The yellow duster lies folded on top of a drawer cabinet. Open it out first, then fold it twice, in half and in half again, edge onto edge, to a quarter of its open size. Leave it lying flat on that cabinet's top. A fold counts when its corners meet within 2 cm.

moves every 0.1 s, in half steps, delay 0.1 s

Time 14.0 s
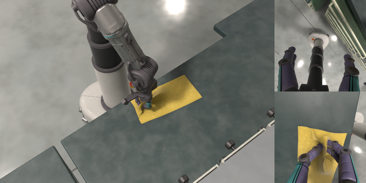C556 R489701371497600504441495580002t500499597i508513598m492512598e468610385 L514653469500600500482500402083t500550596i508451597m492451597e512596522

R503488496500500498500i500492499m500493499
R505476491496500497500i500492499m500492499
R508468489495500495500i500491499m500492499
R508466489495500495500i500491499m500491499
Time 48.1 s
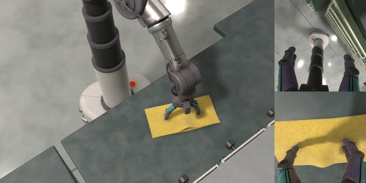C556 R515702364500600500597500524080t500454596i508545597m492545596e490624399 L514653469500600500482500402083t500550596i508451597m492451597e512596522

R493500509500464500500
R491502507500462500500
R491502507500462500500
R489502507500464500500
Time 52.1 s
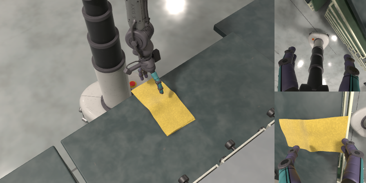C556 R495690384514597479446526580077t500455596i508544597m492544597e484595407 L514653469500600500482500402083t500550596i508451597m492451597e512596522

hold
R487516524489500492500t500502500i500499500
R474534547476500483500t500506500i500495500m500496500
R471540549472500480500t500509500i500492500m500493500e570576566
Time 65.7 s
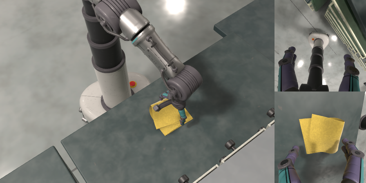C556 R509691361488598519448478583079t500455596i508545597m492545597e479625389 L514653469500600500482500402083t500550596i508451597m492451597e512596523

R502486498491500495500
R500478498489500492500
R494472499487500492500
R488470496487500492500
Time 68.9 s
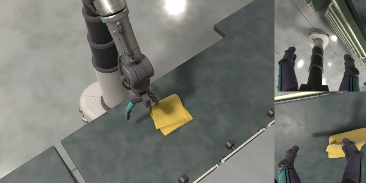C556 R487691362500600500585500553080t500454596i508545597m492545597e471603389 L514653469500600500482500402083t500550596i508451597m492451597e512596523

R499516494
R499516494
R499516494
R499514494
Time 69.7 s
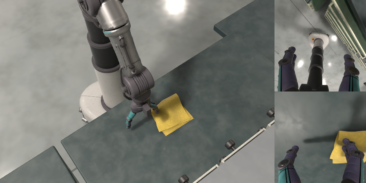C556 R487698359500600500585500553080t500454596i508545597m492545597e471610387 L514653469500600500482500402083t500550596i508451597m492451597e512596523

R498508498
hold
hold
R502484502t500502500i500499500m500499500
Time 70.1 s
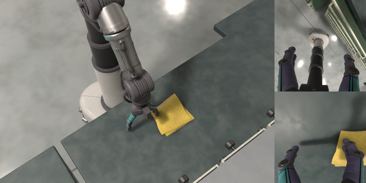C556 R487700359500600500585500553080t500454596i508545597m492545597e471611386 L514653469500600500482500402083t500550596i508451597m492451597e512596523

R504468503t500506500i500495500m500496500
R513464508m500492500
R522468515i500495500m500496500
R535474525t500502500i500495500m500496500
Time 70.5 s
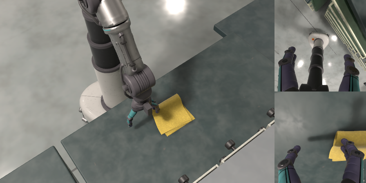C556 R489694360500600500585500553070t500459596i508541597m492540597e472605389 L514653469500600500482500402083t500550596i508451597m492451597e512596523

R548478533t500502500i500495500m500496500
R557480538t500502500
R557482538t500503500
R535488525t500501500i500498500
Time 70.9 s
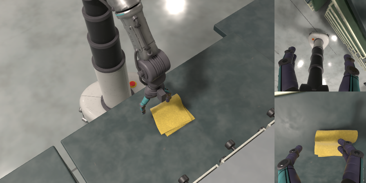C556 R500689368500600500585500553063t500462596i508536597m492536597e479602395 L514653469500600500482500402083t500550596i508451597m492451597e512596522

R511496508t500506501i500494500m500495500
Rt500501500i500499500m500499500
Rt500503500i500498500m500498500
R500502500500502500500t500499500i500503500m500502500
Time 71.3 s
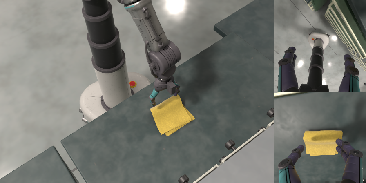C556 R503688369500600500585500553057t500465596i508533597m492533597e480602396 L514653469500600500482500402083t500550596i508451597m492451597e512596523

R500514500500510500500t500499500
R500528498500518500500
R500530498500514500500
R500524500
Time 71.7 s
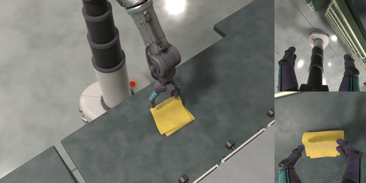C556 R504692369500600500589500545059t500464596i508535597m492535597e482606395 L514653469500600500482500402083t500550596i508451597m492451597e512596523

R500520502500496500500
R500516502500492500500
R500512502500488500500
R500510502500488500500
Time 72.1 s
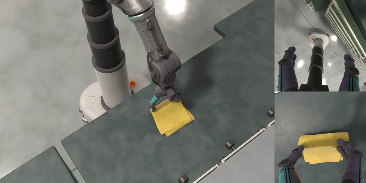C556 R504697369499600500588500548060t500464596i508535597m492535597e482609395 L514653469500600500482500402083t500550596i508451597m492451597e512596523

R500510502500488500500
R500510502500488500500
R502512502500492500500
R502512502
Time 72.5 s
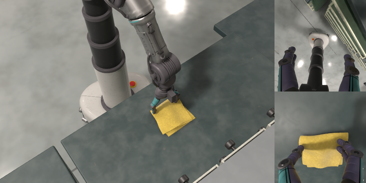C556 R504699370499600500583500556060t500464596i508535597m492535597e482611394 L514653469500600500482500402083t500550596i508451597m492451597e512596523

hold
hold
hold
R500488500t500497500i500503500m500503500
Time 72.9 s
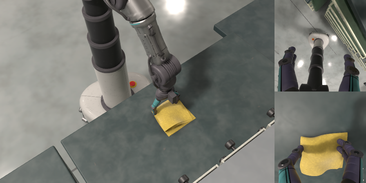C556 R504700370499600500583500556060t500464596i508535597m492535597e483612394 L514653469500600500482500402083t500550596i508451597m492451597e512596523

R500478500t500493500i500507500m500507500
R498470502t500490500i500510500m500510500
R497464504e500470512
R495452507
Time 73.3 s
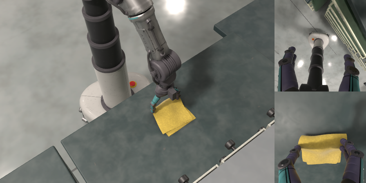C556 R504694370499600500583500556078t500455596i508544597m492544597e482607396 L514653469500600500482500402083t500550596i508451597m492451597e512596522

R492438513
R487426518
R483426522
R488454517
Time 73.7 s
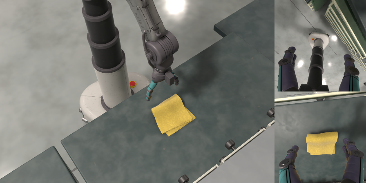C556 R501679374500600500583500556081t500454596i508546597m492546597e478593401 L514653469500600500482500402083t500550596i508451597m492451597e512596522

R495484505
hold
hold
R480520481
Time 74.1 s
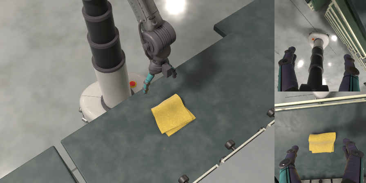C556 R501677375499600500583500556081t500454596i508546597m492546597e477591401 L514653469500600500482500402083t500550596i508451597m492451597e512596522

R463540461
R456546452
R458544454
R465540461
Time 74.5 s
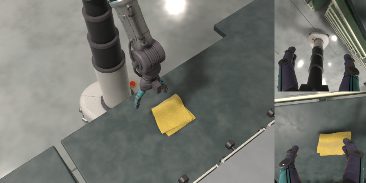C556 R492686365499600500583500556081t500454596i508546597m492546597e473599393 L514653469500600500482500402083t500550596i508451597m492451597e512596522

R472538470
R482532481
R491526489
R499522494
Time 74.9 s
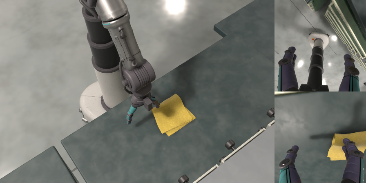C556 R488694360499600500583500556081t500454596i508546597m492546597e471606388 L514653469500600500482500402083t500550596i508451597m492451597e512596522

R503516496
R503512496
R505508495
R507506495
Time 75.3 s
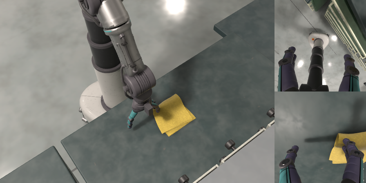C556 R488697359499600500583500556081t500454596i508546597m492546597e472609387 L514653469500600500482500402083t500550596i508451597m492451597e512596522

R507506493
R507506493
R507504495
R503502496
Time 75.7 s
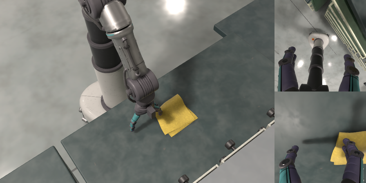C556 R490698358499600500583501556081t500454596i508546597m492546597e472611387 L514653469500600500482500402083t500550596i508451597m492451597e512596522

hold
R500498500
hold
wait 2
R500494500
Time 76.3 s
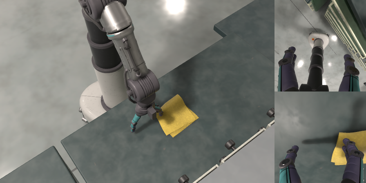C556 R490698358499600500583500556081t500454596i508546597m492546597e472611387 L514653469500600500482500402083t500550596i508451597m492451597e512596522

R500488498
R500484500
R500480500
R503468504
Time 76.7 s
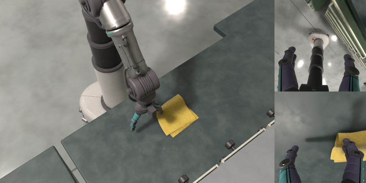C556 R490695357499600500583500556081t500454596i508546597m492546597e472609387 L514653469500600500482500402083t500550596i508451597m492451597e512596522

R507458511
R515452526
R527446540
R536442551
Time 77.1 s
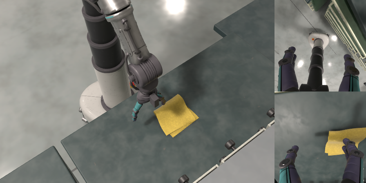C556 R494684363499600500583500556081t500454596i508546597m492546597e473599392 L514653469500600500482500402083t500550596i508451597m492451597e512596522

R537446553
R522468533
R507488511
hold
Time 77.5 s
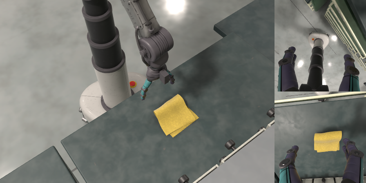C556 R499677370499600500583501556081t500454596i508546597m492546597e475593398 L514653469500600500482500402083t500550596i508451597m492451597e512596522

hold
Rt500499501i500501500m500502500
Ri500506498m500507498
Rt500498500i500508497m500508497
Rt500497499i500508497m500508496
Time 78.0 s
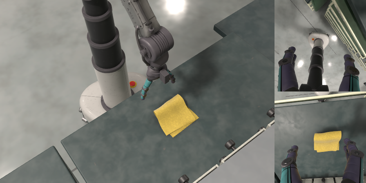C556 R499677370499600500583500556083t500452597i508550596m492551596e475593398 L514653469500600500482500402083t500550596i508451597m492451597e512596522

Rt500498499i500506497m500507496
Ri500505498
Ri500504498
hold
Ri500503499m500501500
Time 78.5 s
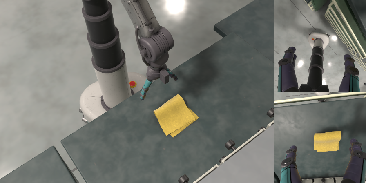C556 R499677370499600500583500556083t500450596i508559592m492558592e475593398 L514653469500600500482500402083t500550596i508451597m492451597e512596522

hold
Ri500503499m500501500
R500500500i500502499m500502499
Rt500495498i500504497m500503499
Ri500504497m500507495
Rt500496498m500507494
Ri500503498m500504497
Ri500503497
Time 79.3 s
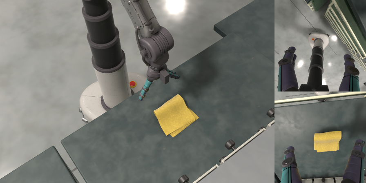C556 R499677370499600500583500556083t500446594i508565588m492564588e475593398 L514653469500600500482500402083t500550596i508451597m492451597e512596522

Rm500503498
Rm500503498
Rm500503498
hold
Rm500502498
Rm500502498
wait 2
R519526482497498504500
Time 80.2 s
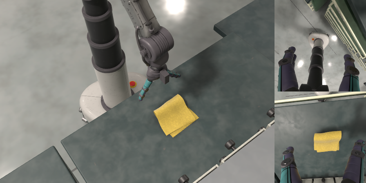C556 R499677370499600500583500556083t500445594i508564588m492568585e475593398 L514653469500600500482500402083t500550596i508451597m492451597e512596522

R537550463495496505500
R544558456495496505500
R542558459495496505500
R533554468496496503500
